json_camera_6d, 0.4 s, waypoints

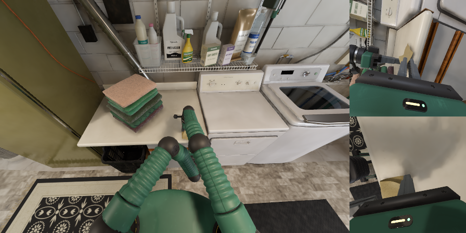R 69 112 980, -8 57 82, -7 -82 57, 0. L 118 202 901, 2 -55 84, 1 84 55, 8. Base. Head 4 49. Camera 838, -2 -65 -76
{"right": {"position": [0.069, 0.112, 0.980], "rotation": [-0.994, 0.005, -0.107, -0.065, -0.822, 0.565], "gripper": 0.000}, "left": {"position": [0.118, 0.202, 0.901], "rotation": [1.000, 0.000, -0.020, 0.011, 0.837, 0.546], "gripper": 0.008}, "base": [0.000, 0.000, 0.000], "head": [0.070, 0.857]}

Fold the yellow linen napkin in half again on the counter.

{"right": {"position": [0.052, 0.095, 0.965], "rotation": [-0.994, 0.008, -0.105, -0.066, -0.822, 0.565], "gripper": 0.000}, "left": {"position": [0.118, 0.202, 0.901], "rotation": [1.000, 0.000, -0.019, 0.010, 0.836, 0.549], "gripper": 0.009}, "base": [0.000, 0.000, 0.000], "head": [0.070, 0.857]}
